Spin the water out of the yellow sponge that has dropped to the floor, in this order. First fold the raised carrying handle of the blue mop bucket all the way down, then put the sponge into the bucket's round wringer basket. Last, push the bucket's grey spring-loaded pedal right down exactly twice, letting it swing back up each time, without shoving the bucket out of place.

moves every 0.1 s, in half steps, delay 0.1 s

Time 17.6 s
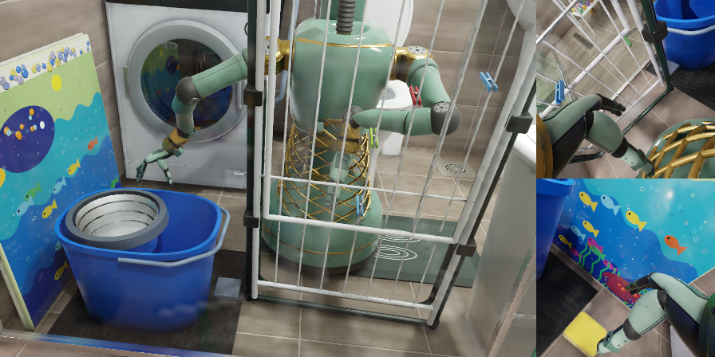C529 R415674555497599484400498508081t512490603i518588605m503590605e452588532 L547643501497593536516465592080t513510603i518411604m503411605e600581479

R502538498e502546498 L502542500e492540499
R502540498e504548498 L502544500e492540499
R502540500e502546500 L502542502e492538499
R502540500e502546500 L500542502e490540499
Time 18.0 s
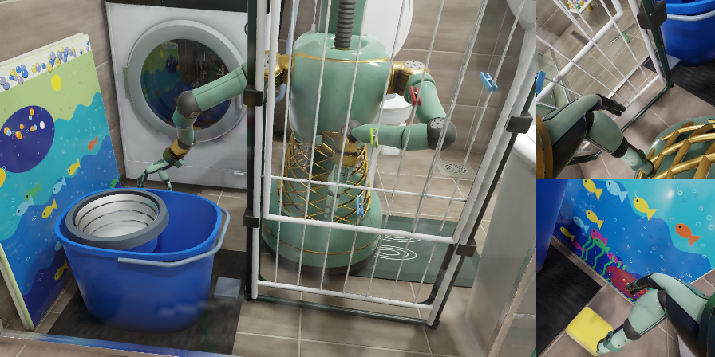C529 R415683555497599484400498508081t512490603i518588605m503590605e452597532 L547652500497593536516465592080t513510603i518411604m503411605e600590479

R502540500e502546500 L500542500e492542499
R502540498e502546498 L502542500e494542500
R502538498e502546498 L502542502e494540500
R502534500e502542498 L502538502e492536499
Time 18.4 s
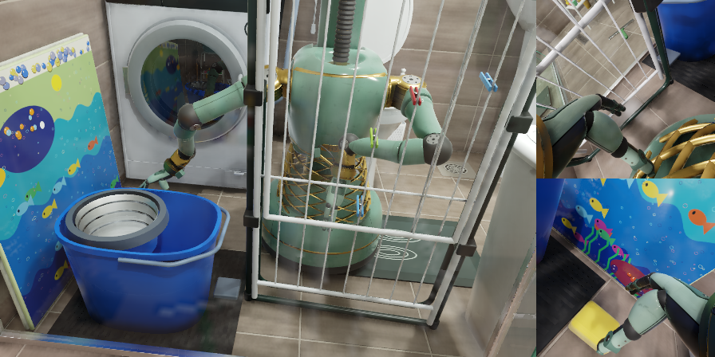C529 R415692555497599484400498508081t512490603i518588605m503590605e452606532 L547661501497593536516465592080t513510603i518411604m503411605e600600479

R502528500e498536498 L502532500e492532497
R502520498e498526498 L502524500e494524498
R502512500e500518500 L502514500e494514500
hold
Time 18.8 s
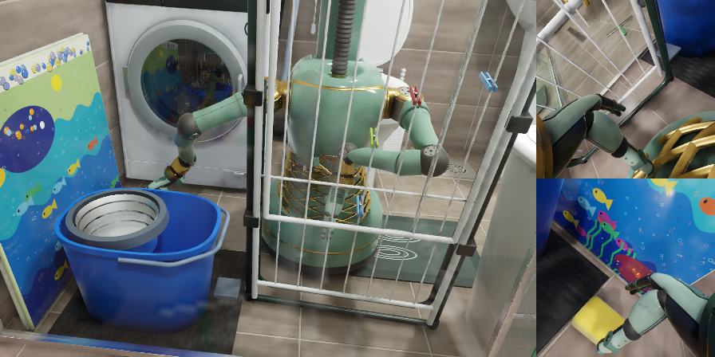C529 R415698555497599484400498508081t512490603i518588605m503590605e451613532 L547667501497593536516465592080t513510603i518411604m503411605e600607479

hold
hold
hold
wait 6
R500522498
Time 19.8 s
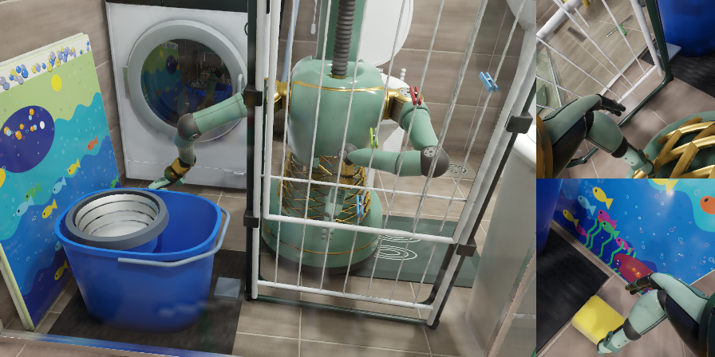C529 R415698555497599484400498508081t512490603i518588605m503590605e451614532 L547667501497593536516465592080t513510603i518411604m503411605e600608479

R498546496
R498556498500502500500
R500556498
R502550498
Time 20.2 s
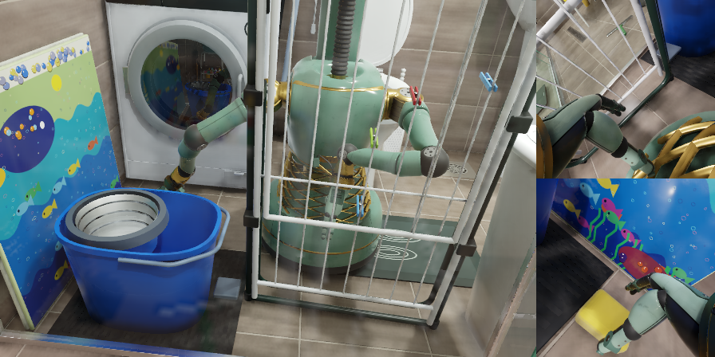C529 R414710555497599484400498509081t512490603i518588605m503590605e456625534 L547667500497593536516465592080t513510603i518411604m503411605e600608479

R502542498
R502534500
R504528500
R504516498
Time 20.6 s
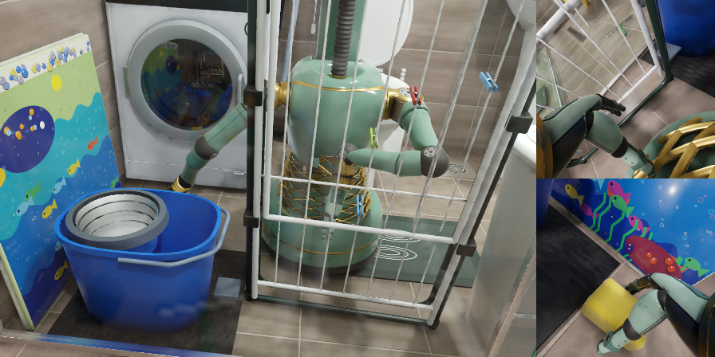C529 R414718555497599484400498509081t512490603i518588605m503590605e461631538 L547667501497593536516465592080t513510603i518411604m503411605e600608479

R504502498
hold
Rt500509502i500496501m500496500
Rt500518502i500488501m500488500
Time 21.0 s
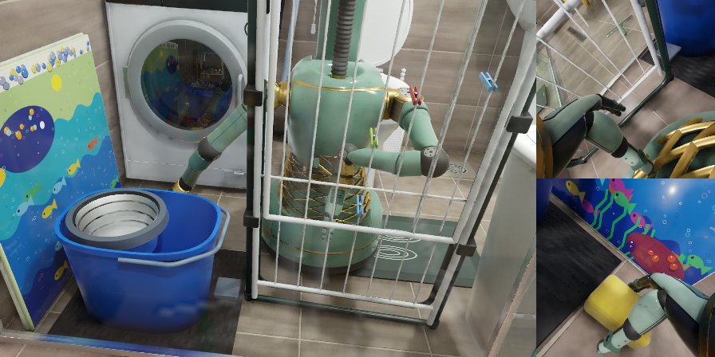C529 R414719555497599484400498509081t512490603i518588605m503590605e463634540 L547667501497593536516465592080t513510603i518411604m503411605e600608479

R502498498m500488500
Rt500512500i500493499m500488500
Rt500510500i500493499m500488500
Rt500505500i500490500m500488500
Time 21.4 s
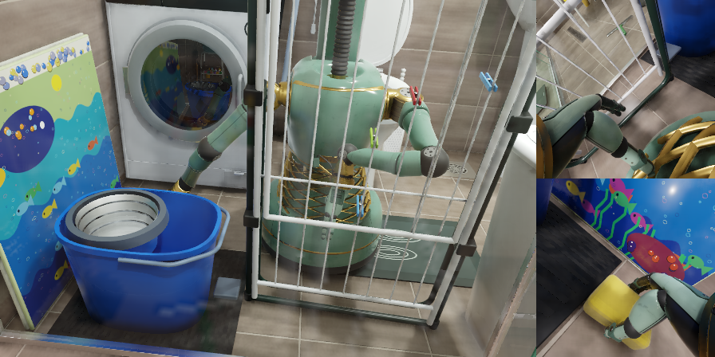C529 R414719555497599484400498509056t512507605i518576606m503576605e463634540 L547667501497593536516465592080t513510603i518411604m503411605e600608479

Rt500505500i500489500m500493500
Ri500496500m500495500
Ri500496500m500496500
hold
hold
